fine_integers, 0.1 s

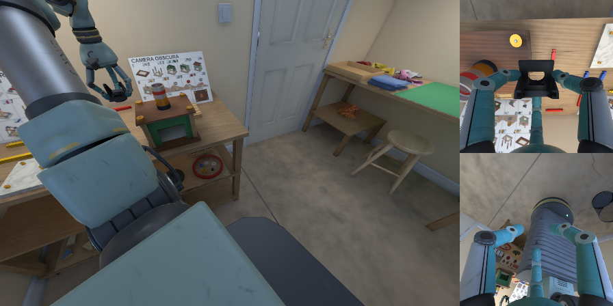R 336 -427 207, 0 29 -96, -100 0 0, 49, tips 0 -33 147, 28 16 147, -28 16 146. L 116 741 257, 0 3 -100, -97 -22 0, 51, tips 0 37 146, 32 -18 146, -24 -13 146. Base. Head 50 45. Camera 74 63 491, 45 54 -71, 77 -64 0
33554,-42662,20743,-20615,20658,3044,4925,0,-3258,14679,2833,1640,14658,-2825,1620,14631,11595,74139,25658,-24414,19464,253,5125,0,3681,14631,3218,-1841,14614,-2375,-1284,14585,0,0,0,8715,7842

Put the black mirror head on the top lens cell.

33565,-42634,20741,-20612,20654,3054,4941,0,-3200,14678,2785,1612,14655,-2838,1617,14626,17281,73977,29925,-24372,19254,255,3655,0,2251,14250,1710,-247,14008,-1710,-707,14332,-10,5,-1,8707,7845
